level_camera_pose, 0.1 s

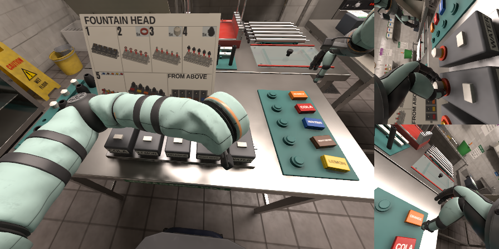R 415 289 418, 0 100 0, 35 0 94, 59, tips 13 3 105, 18 75 105, 4 75 105. L 61 326 253, -32 86 39, -74 3 -67, 18, tips 12 -24 104, 17 -53 105, 3 -55 106. Base. Head 5 37. Camera 405, -2 80 59, 100 3 0
R604572354500600500535500594059t500500500i500500500m500500500 L515581313468586539426503433018t500500500i500500500m500500500 B500500500 E500500

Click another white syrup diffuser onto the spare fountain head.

R604572355500600500535500594059 L515582313468586539426503433003t504479493i500513496m501508497
